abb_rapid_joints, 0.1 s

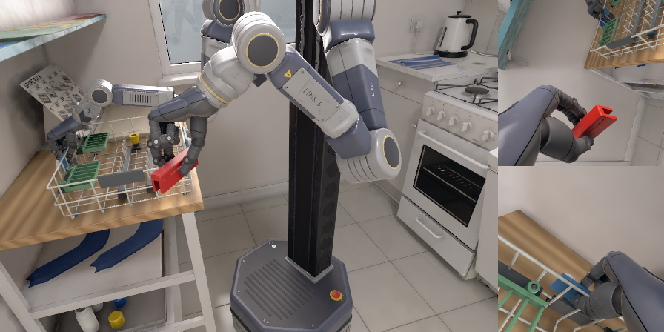R joints 15 24 6 79 -4 -55 2, 592 -381 913, 18 -7 -98, 90 -38 19, 0, tips 14 41 124, 16 55 126, 6 45 64, -10 43 56, -22 41 52. L joints 54 39 -49 114 55 -88 -42, 476 192 1080, 35 7 -93, -48 87 -11, 15, tips 15 -31 124, 24 -60 126, 6 -61 125, -10 -43 56, -22 -41 51. Torso joints 668. Base. Camera 648 627 1328, -52 -69 -50, -78 62 -6
T_ROB_R: MoveAbsJ [15.0,23.7,5.9,79.4,-4.1,-55.0,2.5], vmax, fine, tool0;
T_ROB_R: g_MoveTo 0.0;
T_ROB_R: Set_thumb [14.2,41.3,124.2];
T_ROB_R: Set_index [16.1,55.0,125.6];
T_ROB_R: Set_middle [6.5,45.3,63.5];
T_ROB_R: Set_ring [-10.0,42.9,56.4];
T_ROB_R: Set_little [-22.0,41.3,51.5];
T_ROB_L: MoveAbsJ [53.7,38.9,-49.3,114.2,55.5,-88.4,-41.7], vmax, fine, tool0;
T_ROB_L: g_MoveTo 14.6;
T_ROB_L: Set_thumb [15.5,-31.0,124.2];
T_ROB_L: Set_index [23.8,-59.9,125.9];
T_ROB_L: Set_middle [6.4,-61.3,125.2];
T_ROB_L: Set_ring [-10.0,-42.5,56.0];
T_ROB_L: Set_little [-21.7,-41.5,51.3];
Set_torso [668.3];
Set_base [0.0,0.0,0.0];

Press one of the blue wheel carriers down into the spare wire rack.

T_ROB_R: MoveAbsJ [15.1,23.5,6.0,76.3,-4.1,-53.0,2.4], vmax, fine, tool0;
T_ROB_R: Set_thumb [20.6,82.7,98.7];
T_ROB_R: Set_index [25.0,15.4,100.0];
T_ROB_R: Set_middle [6.5,45.3,63.3];
T_ROB_R: Set_ring [-10.1,43.1,56.1];
T_ROB_R: Set_little [-21.7,41.5,52.4];
T_ROB_L: MoveAbsJ [53.1,39.4,-49.2,113.8,55.4,-88.3,-41.3], vmax, fine, tool0;
T_ROB_L: g_MoveTo 0.0;
T_ROB_L: Set_thumb [18.5,-52.0,117.2];
T_ROB_L: Set_index [21.9,-46.9,121.1];
T_ROB_L: Set_middle [6.1,-53.1,121.4];
T_ROB_L: Set_ring [-10.2,-42.8,55.6];
T_ROB_L: Set_little [-21.1,-41.0,51.8];
Set_torso [667.3];
Set_base [0.1,0.0,0.0];
